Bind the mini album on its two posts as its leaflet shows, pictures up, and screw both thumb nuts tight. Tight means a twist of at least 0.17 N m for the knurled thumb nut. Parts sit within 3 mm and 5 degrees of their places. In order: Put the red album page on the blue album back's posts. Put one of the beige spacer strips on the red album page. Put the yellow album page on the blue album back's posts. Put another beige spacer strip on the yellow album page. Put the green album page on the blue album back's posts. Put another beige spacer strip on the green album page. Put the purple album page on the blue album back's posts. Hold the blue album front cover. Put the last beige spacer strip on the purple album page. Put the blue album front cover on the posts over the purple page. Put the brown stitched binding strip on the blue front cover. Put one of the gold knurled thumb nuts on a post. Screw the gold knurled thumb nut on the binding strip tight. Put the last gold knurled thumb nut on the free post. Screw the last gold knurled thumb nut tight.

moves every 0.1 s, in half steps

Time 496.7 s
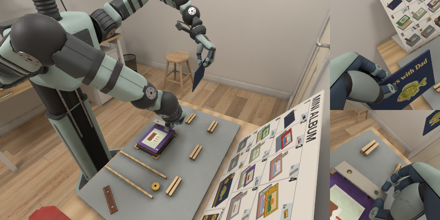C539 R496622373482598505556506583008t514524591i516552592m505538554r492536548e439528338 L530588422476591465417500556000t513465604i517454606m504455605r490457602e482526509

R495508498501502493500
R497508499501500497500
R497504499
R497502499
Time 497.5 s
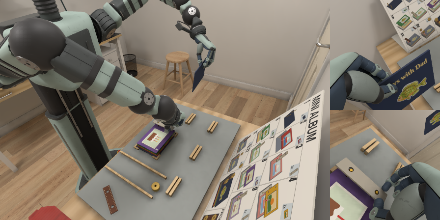C539 R496624373483598507556504583008t514524591i516552592m505538554r492536548e439529337 L530588422476591465417500556000t513465604i517454606m504455605r490457602e482526509

R498502501504500503500
R497502499504500503500
R498500496502500504500 Lt500483493
R498500496501500502500
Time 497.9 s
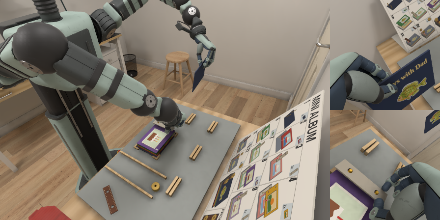C539 R496625373481598508556504583008t514524591i516552592m505538554r492536548e440531337 L530588422476591465417500556000t513465604i517454606m504455605r490457602e482526509

hold
hold
hold
R496504500498500501500
R496508500t500503499i500496498
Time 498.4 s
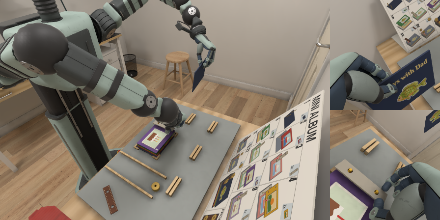C539 R496625373480598508556504583008t514524591i516552592m505538554r492536548e440531337 L530588422476591465417500556000t513465604i517454606m504455605r490456602e482526509

R497510499496502502500t500501499i500499499
R498508501t500499500i500501500 Lr500500501
R498506501497500499500
Rt500498500i500501500
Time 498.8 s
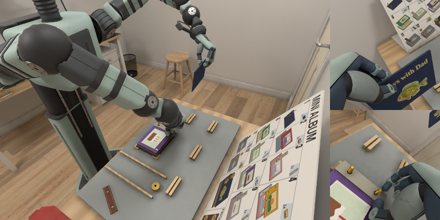C539 R496627373480598507557506582009t514523591i515552592m505538554r492536548e441532338 L530588422476591465417500556000t513465604i517454606m503455605r490456603e482526509

Rt500497500i500505500m500499503r500499503 Lm500504498r500503499
Rt500493501i499508500m500500505r500499504
Rt499495500m500500505r500499505
Rt500498499m500500505r500499504
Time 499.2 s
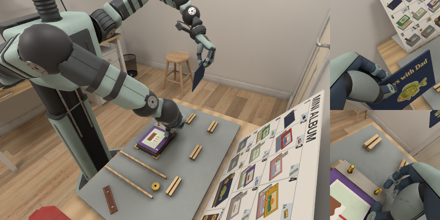C539 R496627373480598506557507582018t514517591i515559592m505537558r492535552e441532338 L530588422476591465417500556000t513465604i517454606m503455605r489457603e482526509

Rr500499503
R497494499
R497488499m500500501r500500501
R496480495503506501500i499500499
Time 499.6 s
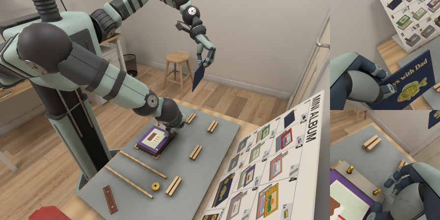C539 R497626373480598506557507582018t514518590i514560592m505537562r492534555e441531338 L530588422476591465417500556000t513465604i517454606m503455605r489457603e482526509

R495474489505514502500
R493470481509526505500
R489468474515538508500
R484468468521552510500
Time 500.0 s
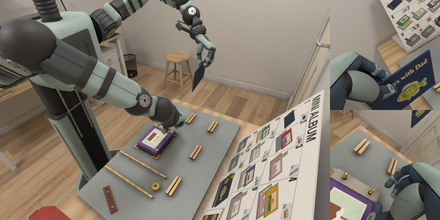C539 R495620370478596517570504571018t514518590i514560591m505537562r492534555e436528332 L530588422476591465417500556000t513465604i517454606m503455605r489457603e482526509

R482472460526564512500
R481476458529572514500
R480478459529572517500
R481478461528568522500
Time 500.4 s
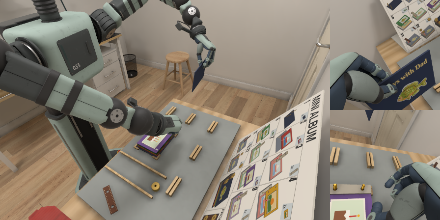C539 R492615362484588545596502529018t514518590i514560591m505537562r492534555e422528320 L530588422476591465417500556000t513465604i517454606m503455605r489457603e482526509

R483476461529566528500e447508459
R483476461530562534500
R480478459534560541500
R477478458537556544500
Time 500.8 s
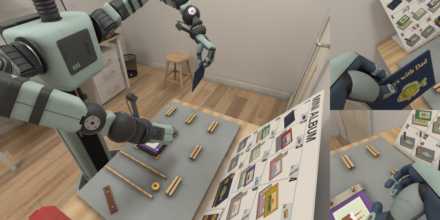C539 R489610355491572569596524487018t514518590i514560591m505537562r492534555e411528312 L530588422476591465417500556000t513465604i517454606m503455605r489457603e482526509

R479478457538554546500
R479478457537548549500
R481478456537544553500
R483478457539538557500
